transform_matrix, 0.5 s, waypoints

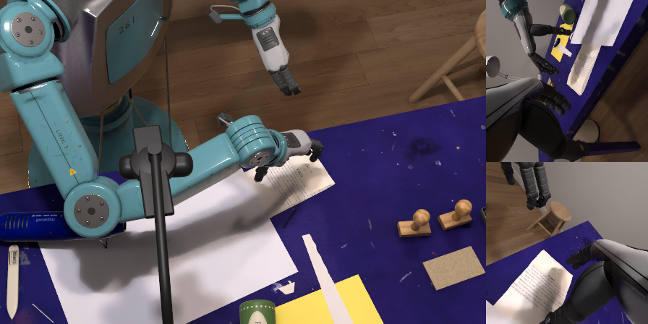R 528 -64 836, 0 0 -100, 51 86 0, 96, tips 15 -12 123, 21 104 125, 4 106 126. L 428 120 840, 33 27 -90, -72 69 -6, 59, tips 15 -10 124, 21 -84 126, 4 -85 125. Camera 720 -727 2065, -19 45 -88, 87 50 7
right matrix: -0.858 0.513 -0.002 0.528 0.513 0.858 0.000 -0.064 0.002 0.000 -1.000 0.836; gripper: 0.096; thumb: 0.015 -0.012 0.123; index: 0.021 0.104 0.125; middle: 0.004 0.106 0.126
left matrix: -0.604 -0.724 0.333 0.428 -0.676 0.687 0.266 0.120 -0.421 -0.065 -0.905 0.840; gripper: 0.059; thumb: 0.015 -0.010 0.124; index: 0.021 -0.084 0.126; middle: 0.004 -0.085 0.125

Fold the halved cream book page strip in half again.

right matrix: -0.858 0.513 -0.002 0.532 0.513 0.858 0.000 -0.053 0.002 0.000 -1.000 0.786; thumb: 0.016 -0.013 0.123; index: 0.021 0.106 0.125
left index: 0.021 -0.083 0.126; middle: 0.004 -0.084 0.125
